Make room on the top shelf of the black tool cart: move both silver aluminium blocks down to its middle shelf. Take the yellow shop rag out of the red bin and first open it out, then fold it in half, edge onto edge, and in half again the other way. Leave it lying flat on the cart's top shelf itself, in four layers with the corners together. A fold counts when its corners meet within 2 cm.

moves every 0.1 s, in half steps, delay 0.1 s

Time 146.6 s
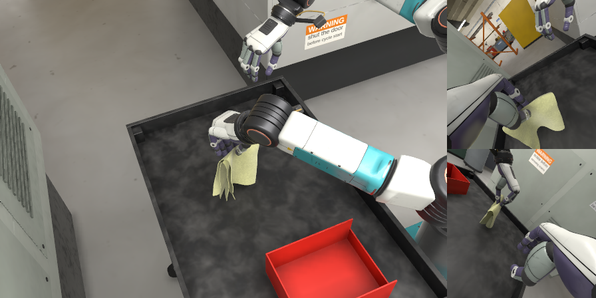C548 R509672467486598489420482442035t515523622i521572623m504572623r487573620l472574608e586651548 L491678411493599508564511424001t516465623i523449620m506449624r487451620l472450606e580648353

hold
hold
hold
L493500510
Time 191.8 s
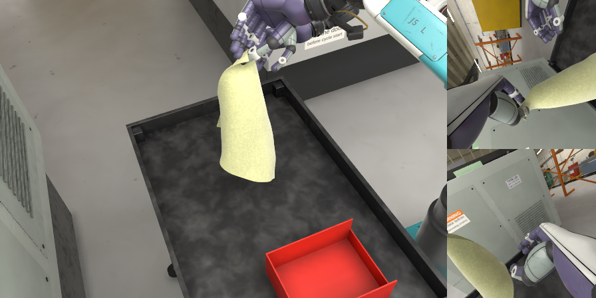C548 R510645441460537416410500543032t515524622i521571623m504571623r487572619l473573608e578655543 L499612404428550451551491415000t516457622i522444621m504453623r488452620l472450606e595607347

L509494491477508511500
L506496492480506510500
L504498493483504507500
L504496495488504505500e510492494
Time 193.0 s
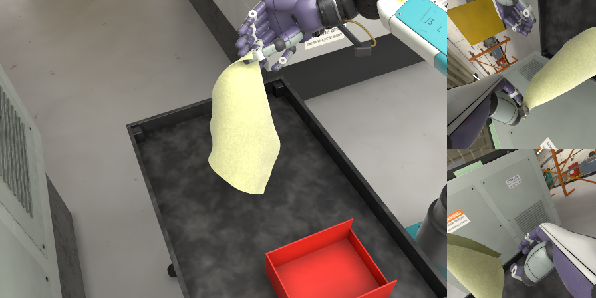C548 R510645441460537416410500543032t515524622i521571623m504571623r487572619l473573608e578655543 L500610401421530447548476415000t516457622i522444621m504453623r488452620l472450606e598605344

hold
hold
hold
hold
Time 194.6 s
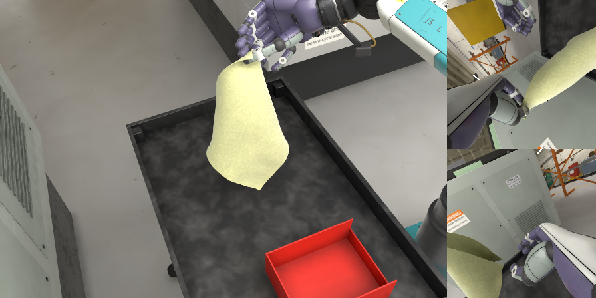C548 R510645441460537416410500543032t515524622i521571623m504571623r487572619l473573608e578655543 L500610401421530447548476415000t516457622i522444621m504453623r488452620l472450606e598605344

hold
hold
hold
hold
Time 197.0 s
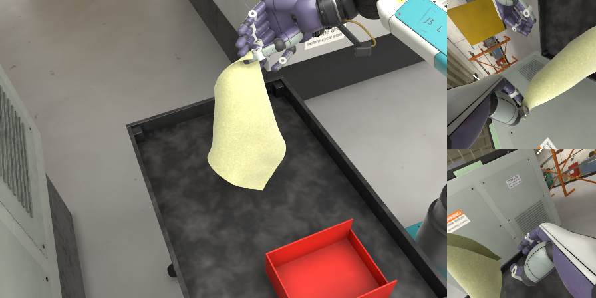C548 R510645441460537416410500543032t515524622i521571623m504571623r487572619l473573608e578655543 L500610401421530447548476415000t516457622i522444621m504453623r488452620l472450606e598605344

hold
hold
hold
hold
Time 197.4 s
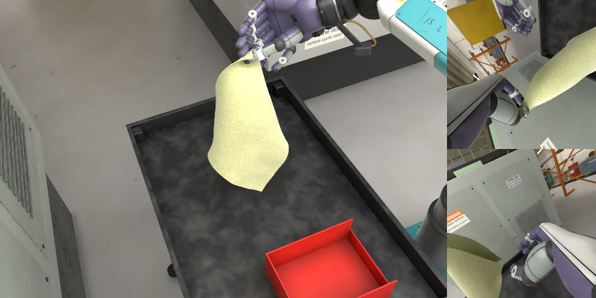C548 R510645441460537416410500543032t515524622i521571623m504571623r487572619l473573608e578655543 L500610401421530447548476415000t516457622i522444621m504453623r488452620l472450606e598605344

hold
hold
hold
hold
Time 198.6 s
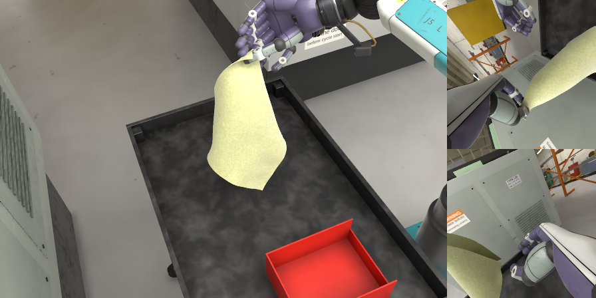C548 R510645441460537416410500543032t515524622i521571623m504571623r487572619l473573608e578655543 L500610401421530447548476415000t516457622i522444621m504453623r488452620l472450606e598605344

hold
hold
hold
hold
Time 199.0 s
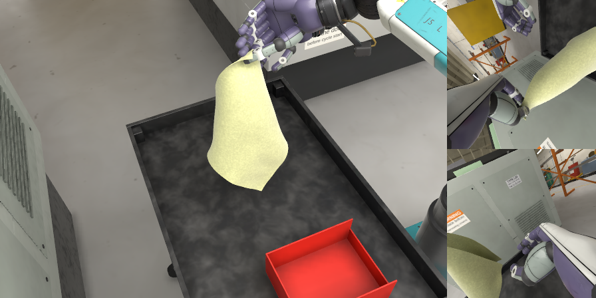C548 R510645441460537416410500543032t515524622i521571623m504571623r487572619l473573608e578655543 L500610401421530447548476415000t516457622i522444621m504453623r488452620l472450606e598605344

hold
hold
hold
hold
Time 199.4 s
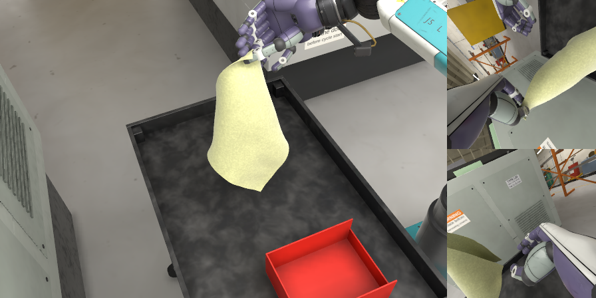C548 R510645441460537416410500543032t515524622i521571623m504571623r487572619l473573608e578655543 L500610401421530447548476415000t516457622i522444621m504453623r488452620l472450606e598605344

hold
hold
hold
hold
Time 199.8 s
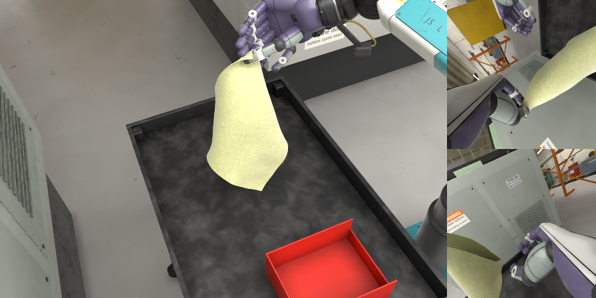C548 R510645441460537416410500543032t515524622i521571623m504571623r487572619l473573608e578655543 L500610401421530447548476415000t516457622i522444621m504453623r488452620l472450606e598605344

hold
hold
hold
hold
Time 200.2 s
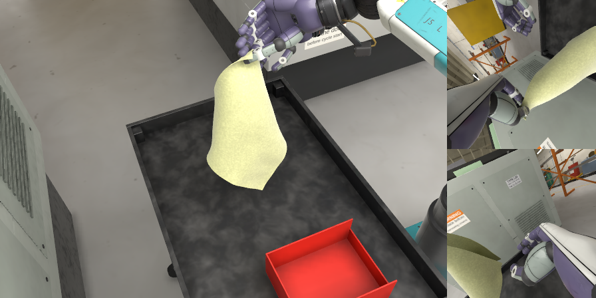C548 R510645441460537416410500543032t515524622i521571623m504571623r487572619l473573608e578655543 L500610401421530447548476415000t516457622i522444621m504453623r488452620l472450606e598605344

hold
hold
hold
hold
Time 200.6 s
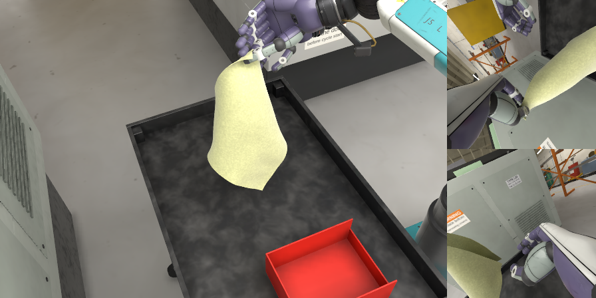C548 R510645441460537416410500543032t515524622i521571623m504571623r487572619l473573608e578655543 L500610401421530447548476415000t516457622i522444621m504453623r488452620l472450606e598605344

hold
hold
hold
hold
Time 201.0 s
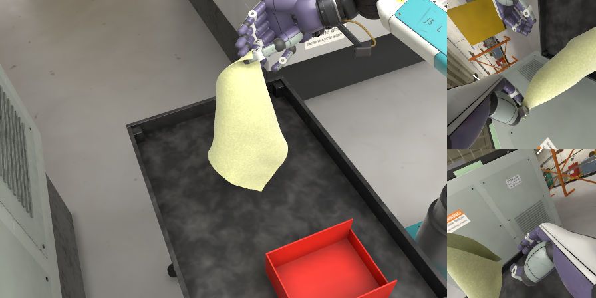C548 R510645441460537416410500543032t515524622i521571623m504571623r487572619l473573608e578655543 L500610401421530447548476415000t516457622i522444621m504453623r488452620l472450606e598605344

hold
hold
hold
hold
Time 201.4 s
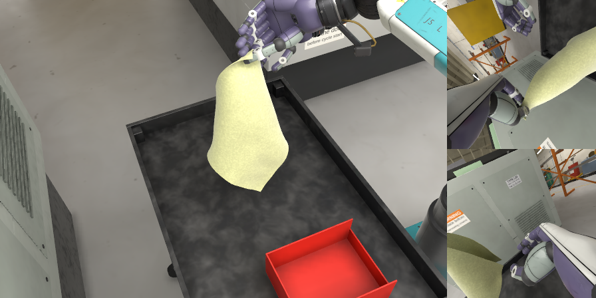C548 R510645441460537416410500543032t515524622i521571623m504571623r487572619l473573608e578655543 L500610401421530447548476415000t516457622i522444621m504453623r488452620l472450606e598605344

hold
hold
hold
hold
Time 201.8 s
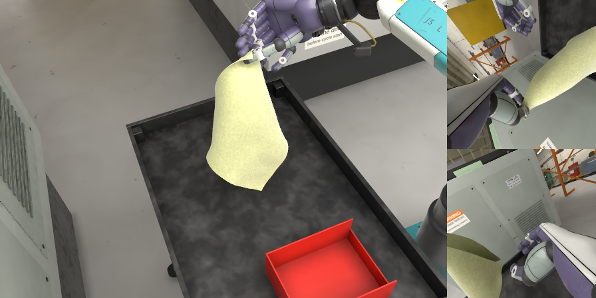C548 R510645441460537416410500543032t515524622i521571623m504571623r487572619l473573608e578655543 L500610401421530447548476415000t516457622i522444621m504453623r488452620l472450606e598605344

hold
hold
hold
hold
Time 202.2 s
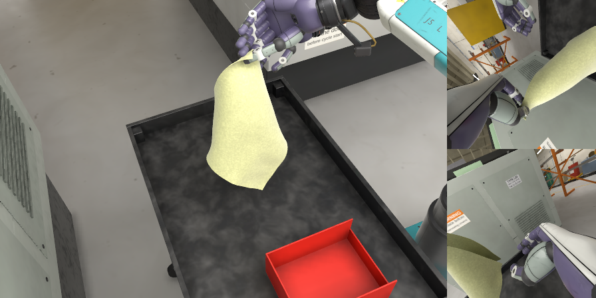C548 R510645441460537416410500543032t515524622i521571623m504571623r487572619l473573608e578655543 L500610401421530447548476415000t516457622i522444621m504453623r488452620l472450606e598605344

R501500498500496500500t500498500i500502500m500502500r500502500l500502500 L503500499500504500500
R500500496498494499500 L503500499500506500500
R499502493497490501500 L504498497500508500500
R497504492497486501500 L504498497500512500500
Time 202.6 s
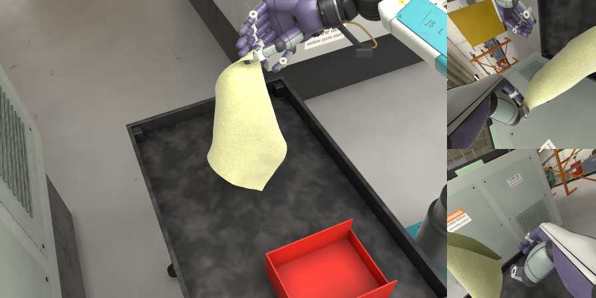C548 R510645440463536415408501540035t515523622i521573623m504573623r487574619l473575608e579655543 L501610401419530449545476414000t516457622i522444621m504453623r488452620l472450606e599606342

R498504490497482501500 L504498497500516500500
R500506487497480501500 L504500495500518500500
R498508486496478500500 L506500496500522500500
R496508485496476500500 L507498495500524500500
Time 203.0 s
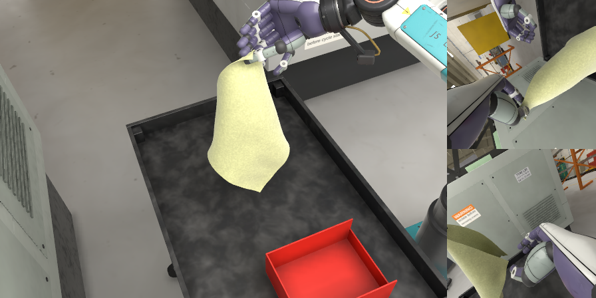C548 R510647437475534409404501527036t515522622i521573623m504573623r487574619l473575608e580654545 L501610401413530460534476409000t516457622i522444621m504453623r488452620l472450606e600609337

R496508485496474500500 L505498494502524501500
R497506483496474500500 L505500494502526501500
R497506483497474501500 L505500494500526500500
R497506483496474503500 L505498494500524500500
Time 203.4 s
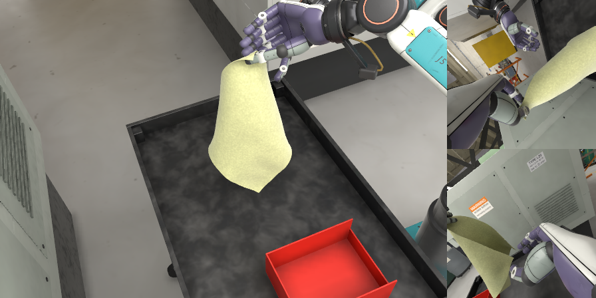C548 R510648433494531405400501507036t515522622i521573623m504573623r487574619l473575608e579656544 L502610400407530478516477404000t516457622i522444621m504453623r488453620l472450606e601615331

R496506485495478502500 L505498494500524500500e502520483
R497506488496480500500 L504500495500524500500e500520487
R499506488497482501500 L504500495500522500500
R498504490497486501500e490504493 L504500495500520500500
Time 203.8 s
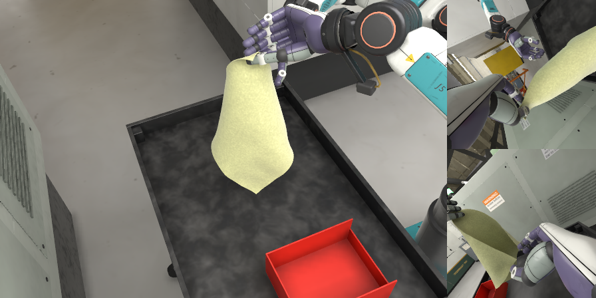C548 R510650430510528405401501490036t515522622i521573623m504573623r487574619l473575608e577658542 L503610400405530495498476403000t516457622i522444621m504453623r488453620l472450606e601620328

R499502493497490501500 L504498497500516500500
R500500496500492500500 L504498497500512500500
R501500498500496500500 L501500498500508500500
L501500498500506500500
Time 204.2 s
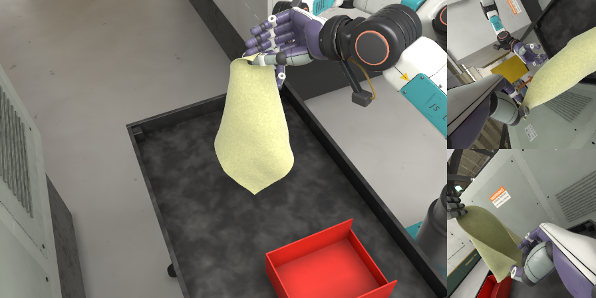C548 R509650429517527405402500483036t515522622i521573623m504573623r487574619l473575608e575659541 L504610399405530506487477404000t516457622i522444621m504453623r488453620l472450606e600623327

hold
hold
hold
hold
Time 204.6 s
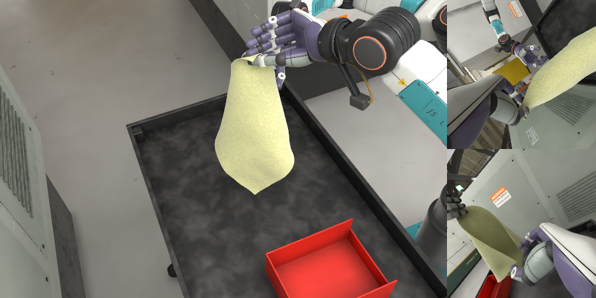C548 R509650429517527405402500483036t515522622i521573623m504573623r487574619l473575608e575659541 L504610399405530508485477404000t516457622i522444621m504453623r488453620l472450606e599623327

hold
hold
hold
hold
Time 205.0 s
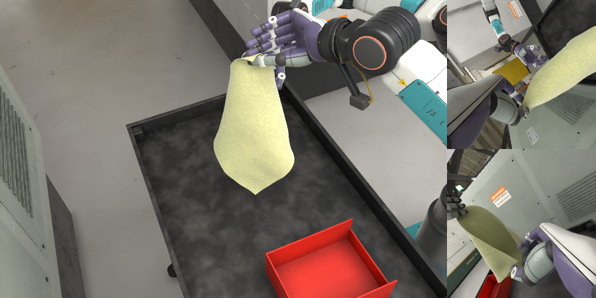C548 R510650429517527405402500483036t515522622i521573623m504573623r487574619l473575608e575659541 L504610399405530507485477404000t516457622i522444621m504453623r488453620l472450606e599623327

hold
R499506488r500499500
R496512476
R495514469
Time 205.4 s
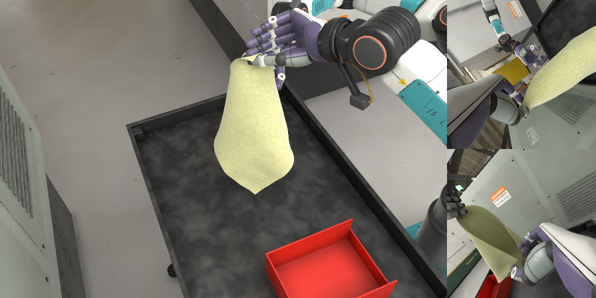C548 R509652427517527405402500483036t515522622i521573623m504573623r487573619l473575608e573660539 L504610399405530507485476404000t516457622i522444621m504453623r488453620l472450606e599623327

R498514468502498501500
R500514469
R502512470
R503510470
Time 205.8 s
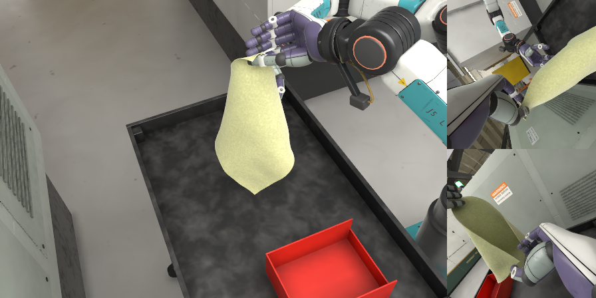C548 R509655420518528406402500482036t515522622i521573623m504573623r487573619l473575608e569663535 L504610399405530507485476404000t516457622i522444621m504453623r488453620l472450606e599623327

R505508471
R506508474
R504506478
R504504487
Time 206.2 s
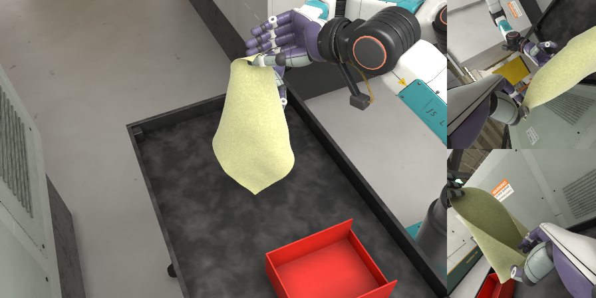C548 R509657414518528406402500482036t515522622i521573623m504573623r487573619l473575608e566666531 L504610399405530507485477404000t516457622i522444621m504453623r488453620l472450606e599623327

hold
R502498501
Rt500501500i500497500m500498500r500498500l500498500
R500498500t500505500i500494500m500495500r500495500l500495500
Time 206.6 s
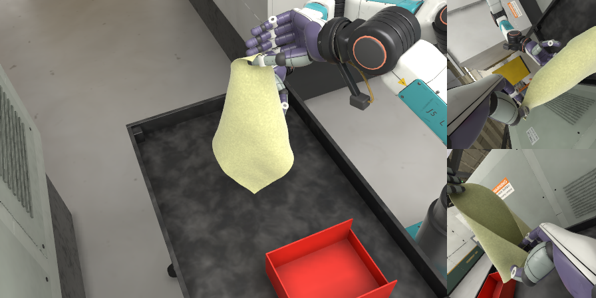C548 R510657413517528406402500482036t515522622i521572623m504573623r487573619l473575608e566666531 L504610399405530507485477404000t516457622i522444621m504453623r488453620l472450606e599623327

Ri500494500l500495500
Rt500504500i500493500m500495500r500495500l500494500
Rt500504500i500494499m500495500r500495500l500494500
Ri500494499m500495500r500495500l500495500
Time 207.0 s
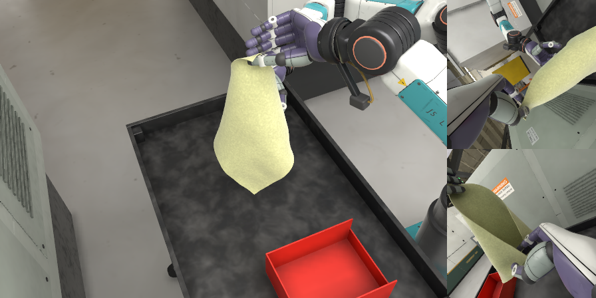C548 R510657413517528406402500482023t515527622i521564623m504566623r487566619l473567608e565666531 L504610399405530507485477404000t516457622i522444621m504453623r488453620l472450606e599623327

Rt500504500i500495499m500495500r500495500l500495500
Rt500504500i500498500m500495500r500495500l500496500
Rt500504500m500495500r500495500l500496500
Rt500504500i500499500m500495500r500495500l500496500
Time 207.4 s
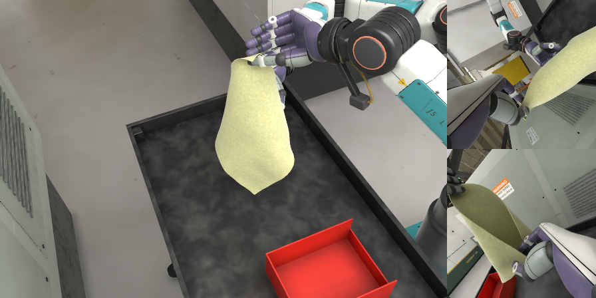C548 R510657413517528406402500482013t515532622i521560622m504560623r487560619l472562608e565666531 L504610399405530507485477404000t516457622i522444621m504453623r488453620l472450606e599623327

Rt500504500i500498499m500495500r500495500l500496500
Rt500505500i500496499m500495500r500495500l500496500
Rt500504500i500499500m500495500r500495500l500495499
Rt500504500i500502501m500495500r500495500l500495499
